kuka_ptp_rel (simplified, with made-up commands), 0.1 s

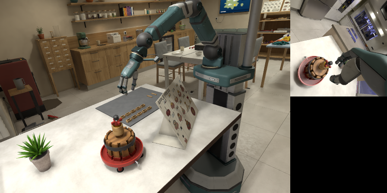R joints -11 32 84 24 -18, 713 132 352, 10 -17 -98, 90 43 2, 40, tips 15 19 125, 24 74 125, 7 75 126. Torso joints 728. Base. Camera 952 849 656, -37 -83 -42, -89 44 -9

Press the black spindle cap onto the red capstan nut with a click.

END
